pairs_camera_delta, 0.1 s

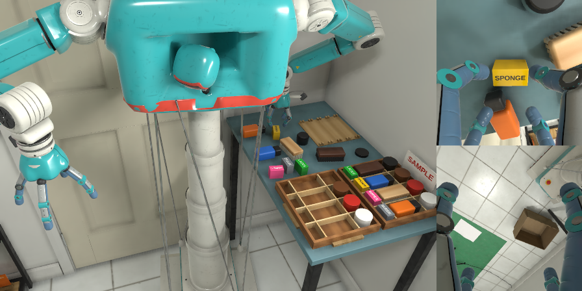R -330 105 746, 0 79 61, 99 -8 10, 126, tips 0 -73 123, 72 0 123, 0 72 123, -72 0 123. L 229 -99 1421, 0 79 61, 69 45 -57, 59, tips 0 36 123, 37 0 123, 0 -36 123, -37 0 123. Base. Camera 864, 0 -79 -61

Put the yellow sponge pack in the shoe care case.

R: position x=+0 y=+0 z=+0 thumb thumb_x=+0 thumb_y=+0 thumb_z=+0 index index_x=+0 index_y=+0 index_z=+0 middle middle_x=+0 middle_y=+0 middle_z=+0 ring ring_x=+0 ring_y=+0 ring_z=+0 | L: position x=+1 y=+13 z=+10 grip=+1 thumb thumb_x=+0 thumb_y=+0 thumb_z=+0 index index_x=+0 index_y=+0 index_z=+0 middle middle_x=+0 middle_y=+0 middle_z=+0 ring ring_x=+0 ring_y=+0 ring_z=+0 | base forward=+0 left=+0 turn_left=+0.0
